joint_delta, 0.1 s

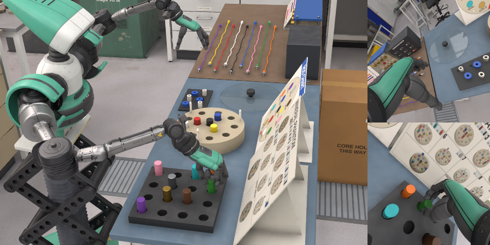R joints 90 58 -77 90 70 -63 26, 625 -284 59, 0 0 -100, 99 13 0, 20, tips 15 29 124, 24 64 126, 6 64 126, -10 40 66, -21 39 60. L joints 100 100 -68 116 85 -78 25, 429 444 182, 0 0 -100, -99 -13 0, 96, tips 15 12 123, 21 -106 124, 4 -106 125, -13 -107 122, -28 -104 102. Torso joints 231. Base. Camera 849 -1539 1039, -20 83 -52, 98 20 -5

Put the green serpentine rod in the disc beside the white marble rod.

R500500500500500500500483t502517494i498491497m500493496r500501497l500500498 B500500500
